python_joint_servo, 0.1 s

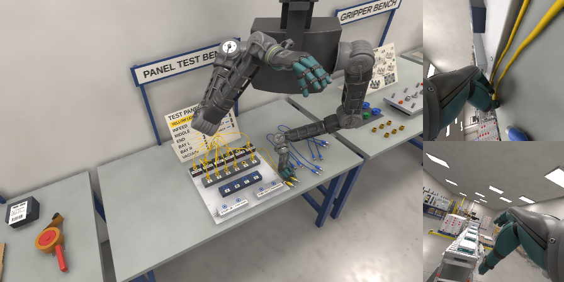R joints 59 12 -35 133 27 -82 47, 440 58 738, 47 60 -65, 63 28 72, 96, tips 15 -12 123, 21 106 124, 4 106 125, -13 107 122. L joints -11 15 -82 79 -68 -91 55, 156 91 12, 37 72 -59, -89 45 -1, 2, tips 15 -34 125, 15 -59 127, 7 -44 73, -10 -40 65. Torso joints 568. Base. Camera 1067 -33 1109, -70 -24 -68, -25 97 -9
right.servo_j([1.025, 0.209, -0.606, 2.327, 0.477, -1.425, 0.822])
right.gripper.move(0.096)
right.move_thumb(0.015, -0.012, 0.123)
right.move_index(0.021, 0.106, 0.124)
right.move_middle(0.004, 0.106, 0.125)
right.move_ring(-0.013, 0.107, 0.122)
left.servo_j([-0.187, 0.269, -1.438, 1.382, -1.179, -1.588, 0.968])
left.gripper.move(0.002)
left.move_thumb(0.015, -0.034, 0.125)
left.move_index(0.015, -0.059, 0.127)
left.move_middle(0.007, -0.044, 0.073)
left.move_ring(-0.010, -0.040, 0.065)
torso.move(0.568)
base.move(0.000, 0.000, 0.000)

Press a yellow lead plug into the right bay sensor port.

right.servo_j([1.026, 0.209, -0.606, 2.328, 0.478, -1.426, 0.823])
left.servo_j([-0.188, 0.268, -1.438, 1.380, -1.176, -1.586, 0.969])
left.gripper.move(0.000)
left.move_thumb(0.017, -0.052, 0.118)
left.move_index(0.019, -0.040, 0.118)
left.move_middle(0.007, -0.044, 0.070)
left.move_ring(-0.010, -0.040, 0.063)
